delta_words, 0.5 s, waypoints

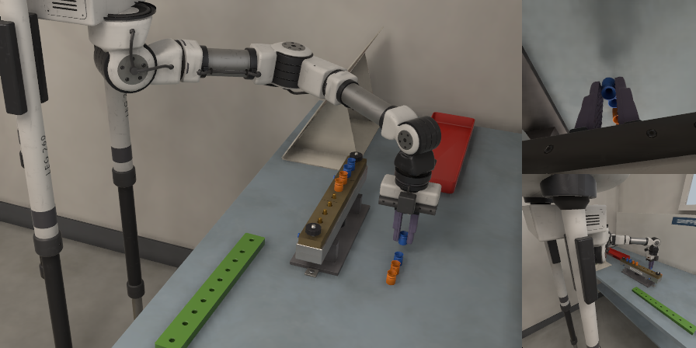R 310 749 1143, 1 100 1, 93 0 -36, 17. Base. Camera 797, 1 47 88, 100 -3 0

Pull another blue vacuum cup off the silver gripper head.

R down 30 tipaway 0 close 17 B500500500
